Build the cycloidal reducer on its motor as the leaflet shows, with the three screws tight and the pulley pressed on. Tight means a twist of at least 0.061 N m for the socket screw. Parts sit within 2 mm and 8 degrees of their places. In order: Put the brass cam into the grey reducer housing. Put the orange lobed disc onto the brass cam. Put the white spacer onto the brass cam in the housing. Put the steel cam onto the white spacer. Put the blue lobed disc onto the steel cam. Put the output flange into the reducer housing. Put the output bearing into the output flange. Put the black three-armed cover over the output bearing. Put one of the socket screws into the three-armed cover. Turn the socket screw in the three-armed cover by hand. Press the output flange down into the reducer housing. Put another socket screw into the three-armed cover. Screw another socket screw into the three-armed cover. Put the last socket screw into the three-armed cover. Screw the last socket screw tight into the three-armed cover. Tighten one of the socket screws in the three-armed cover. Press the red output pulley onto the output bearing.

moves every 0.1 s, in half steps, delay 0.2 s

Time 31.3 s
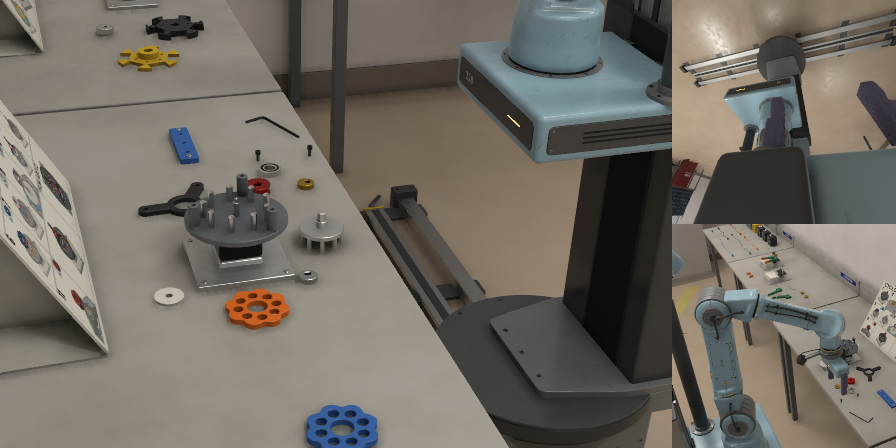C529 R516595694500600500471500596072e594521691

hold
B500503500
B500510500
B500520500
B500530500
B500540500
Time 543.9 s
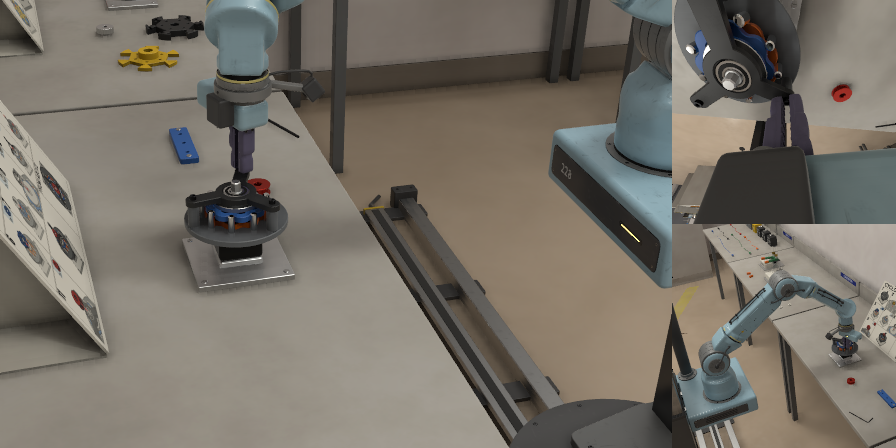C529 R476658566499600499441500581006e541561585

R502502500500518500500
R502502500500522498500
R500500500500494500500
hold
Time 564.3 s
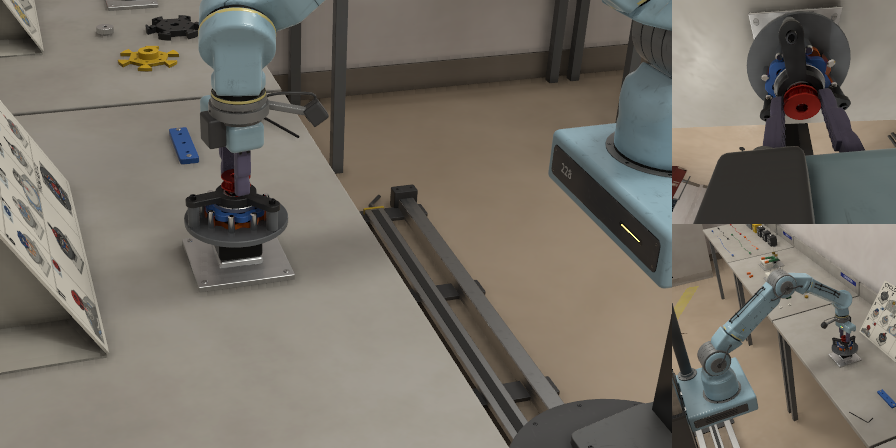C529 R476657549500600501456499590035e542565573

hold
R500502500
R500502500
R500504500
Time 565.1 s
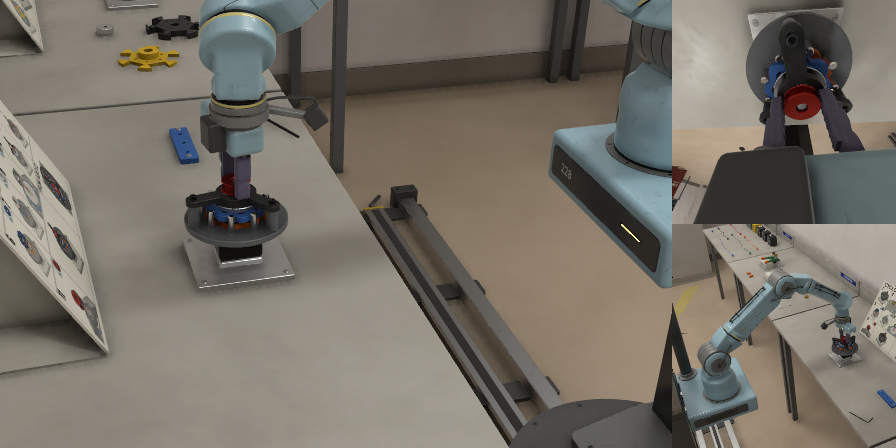C529 R476658549500600501456499590035e542565573

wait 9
R500502500
hold
R500502500
R500504500
hold
R500506500
hold
R500508500
hold
R500510500
hold
R500512500
hold
R500514500
hold
R500516500
hold
R500518500
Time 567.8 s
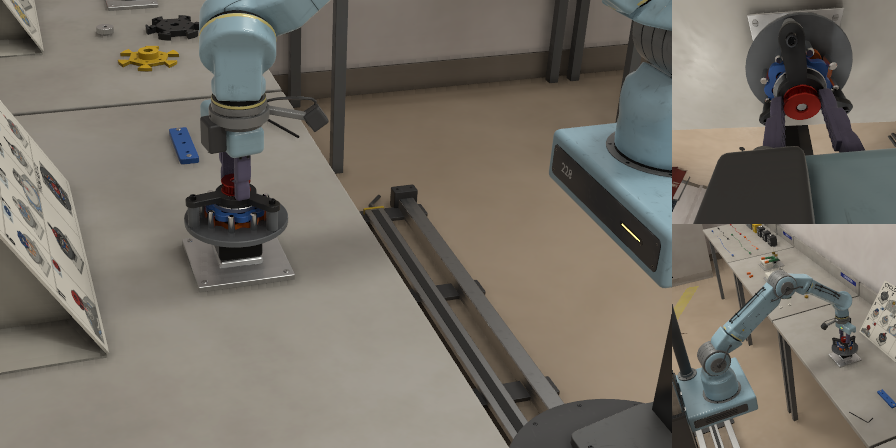C529 R476658549500600501456499590035e542566573

hold
R502520500
hold
R502522500
hold
R502524500
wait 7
R500520500
R500518500
R500516500
R500512500
R500510500
R500506500
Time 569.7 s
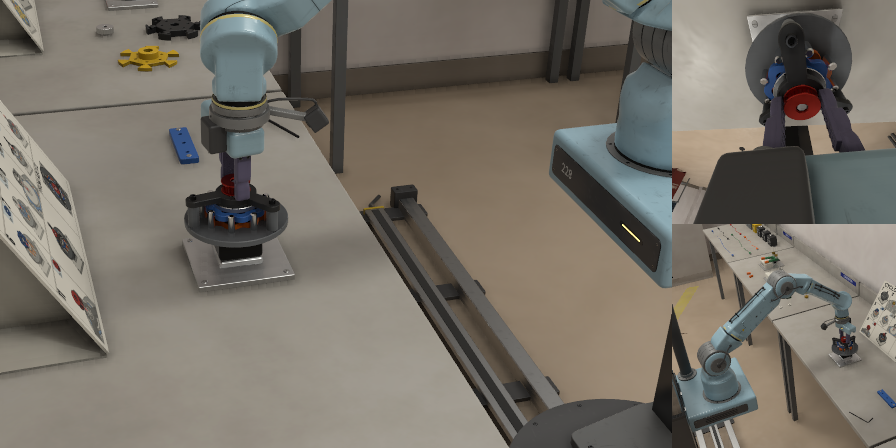C529 R476658549499600501456499590035e542566573

R500504500
R500502500
hold
hold
hold
R502500500
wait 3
R500498498
hold
hold
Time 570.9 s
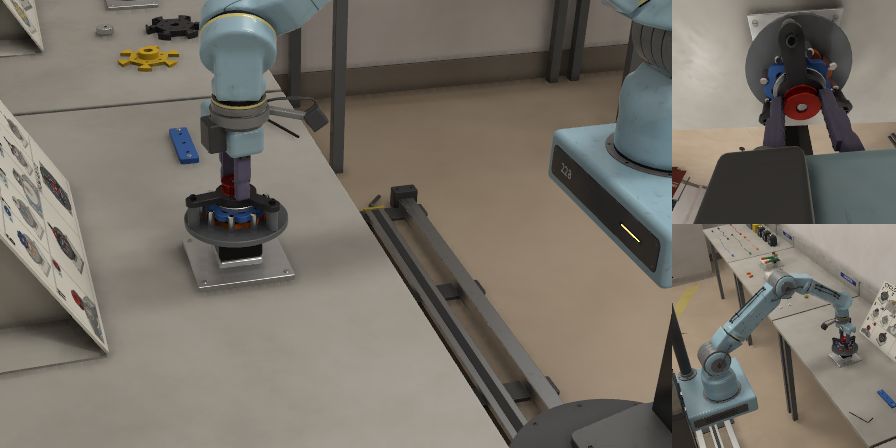C529 R476658549500600501456499590035e542565573

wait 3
R502496500
hold
R500500500
hold
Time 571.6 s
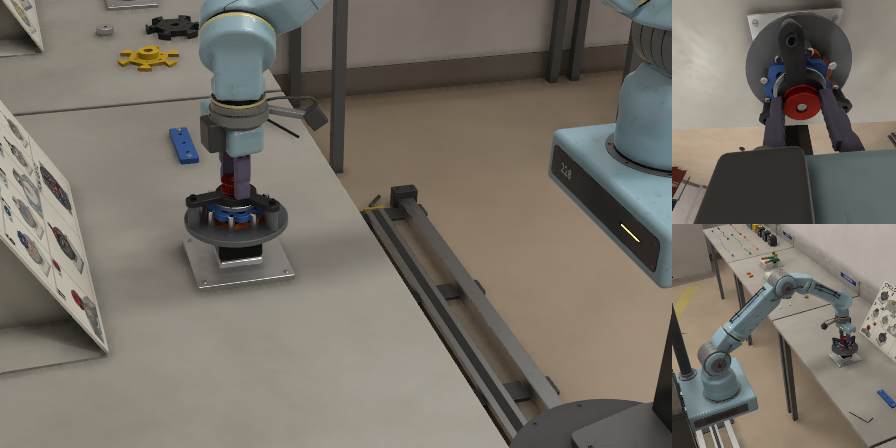C529 R476658549500600501456499590035e542565573

hold
hold
hold
hold
hold
R502500498
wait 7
R502502498
hold
hold
R500502498
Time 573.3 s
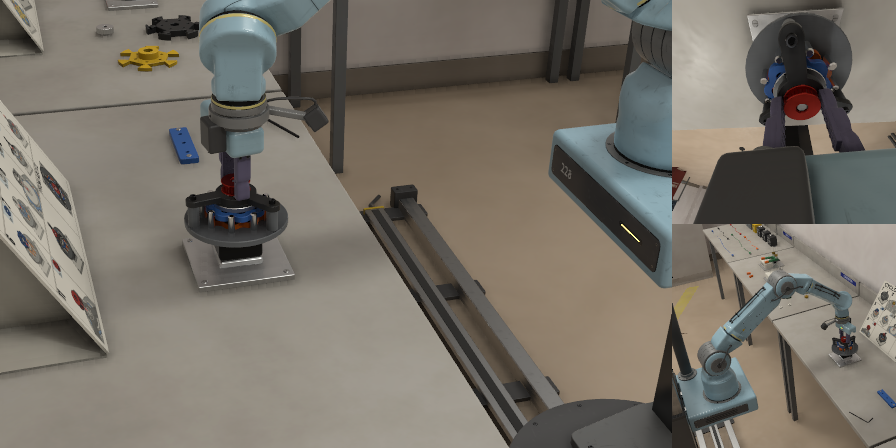C529 R476658549500600501456499590035e542565573

hold
hold
R502502498498498500515
R502502498498498500513
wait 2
